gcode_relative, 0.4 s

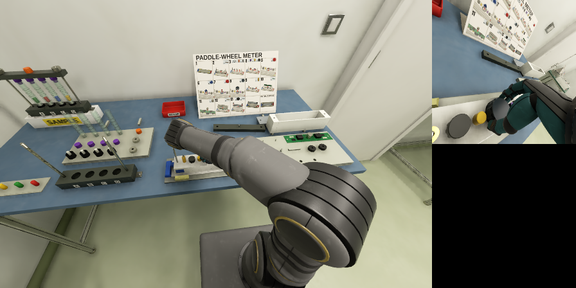R 393 128 66, 0 0 -100, 61 -79 0, 43, tips 13 10 105, 20 65 105, 5 67 105. Base. Head -7 47. Camera 19 150 530, 68 -8 -73, -12 -99 0

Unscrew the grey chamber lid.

G91 G1 X-0.5 Y0.7 Z-0.6 A0.1 B0.3 C39.4 S25.4
M100 (thumb) 0.7 16.9 -3.3
M100 (index) -1.2 -8.2 -1.6
M100 (middle) 0.0 -10.7 -2.5
